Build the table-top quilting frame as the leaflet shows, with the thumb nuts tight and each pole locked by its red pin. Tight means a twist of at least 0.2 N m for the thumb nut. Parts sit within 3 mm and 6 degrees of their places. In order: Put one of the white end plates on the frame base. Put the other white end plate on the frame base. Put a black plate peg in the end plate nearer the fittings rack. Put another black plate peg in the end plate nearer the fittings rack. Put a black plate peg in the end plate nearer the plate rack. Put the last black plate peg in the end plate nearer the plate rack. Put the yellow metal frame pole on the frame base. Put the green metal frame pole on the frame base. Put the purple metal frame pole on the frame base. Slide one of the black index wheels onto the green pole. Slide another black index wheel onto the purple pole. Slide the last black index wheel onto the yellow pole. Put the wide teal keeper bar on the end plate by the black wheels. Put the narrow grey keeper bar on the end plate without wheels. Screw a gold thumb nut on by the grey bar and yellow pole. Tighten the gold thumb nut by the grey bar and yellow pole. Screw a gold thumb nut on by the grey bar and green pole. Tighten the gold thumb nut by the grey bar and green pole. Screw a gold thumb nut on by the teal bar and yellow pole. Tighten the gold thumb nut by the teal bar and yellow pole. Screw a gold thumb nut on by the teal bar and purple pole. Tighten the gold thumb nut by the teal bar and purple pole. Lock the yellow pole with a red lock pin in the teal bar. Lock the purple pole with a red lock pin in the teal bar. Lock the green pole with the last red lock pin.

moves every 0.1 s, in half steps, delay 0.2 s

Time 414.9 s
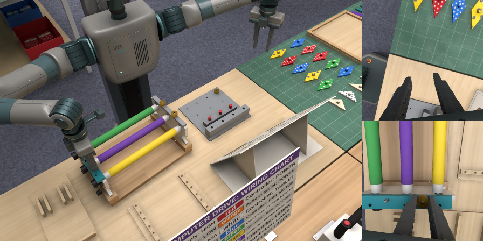C549 R411720393500600500541500409023e331665419 L575712531500600500585500448045e580683606

R501500498500636500500
R501500498500636500500e501482504
R499500498499638498500
R499500498499638498500
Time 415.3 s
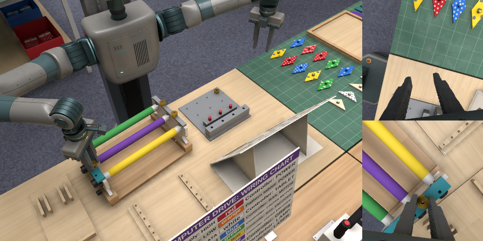C549 R411720394500600500464500407023e331663420 L575712531500600500585500448045e580684605

R499500498500636500500e502480506
R501500498500636500500
R501500498500636500500
R499500498498638501500
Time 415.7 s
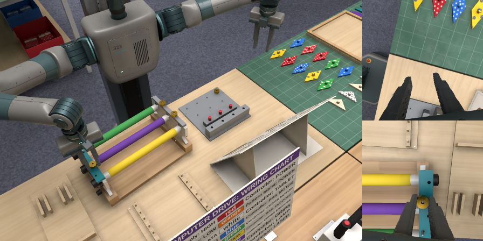C549 R411720394500600501409501459023e330660421 L575712531500600500586500448045e580683606

R499500498498638501500e506478507
R499500498500636500500
R499498498500636500500
R499498498500632500500e508476508
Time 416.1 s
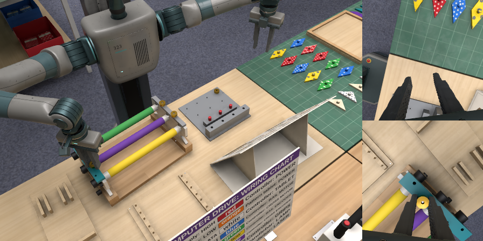C549 R411721394500600500407500536023e330657422 L575712531500600500586500448045e580683606

R498498499501616502500
R498498499501590502500
R498498499500556500500
R498498501500528500500
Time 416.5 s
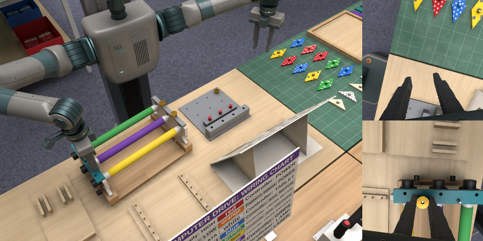C549 R411721394501600500456500590023e331653424 L575712531500600500586500448045e580683606

hold
hold
hold
hold
